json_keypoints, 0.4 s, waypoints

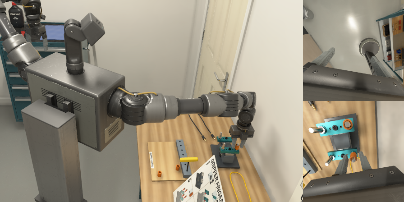R 543 -608 126, 0 0 -100, 56 -83 0, 34. L 346 530 445, 0 0 -100, 0 -100 0, 110. Base. Camera -740 -729 1201, 74 37 -57, 48 -87 6
{"right": {"points": [543.3, -607.5, 246.4, 527.9, -585.5, 126.4, 558.4, -630.4, 126.5]}, "left": {"points": [346.0, 529.9, 565.1, 346.0, 464.9, 445.1, 346.0, 594.9, 445.0]}, "base": [0.0, 0.0, 0.000]}

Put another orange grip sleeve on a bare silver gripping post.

{"right": {"points": [541.3, -603.6, 279.9, 525.9, -581.4, 159.9, 556.3, -626.4, 160.0]}, "left": {"points": [345.7, 530.2, 565.2, 345.7, 465.1, 445.2, 345.7, 595.1, 445.1]}}
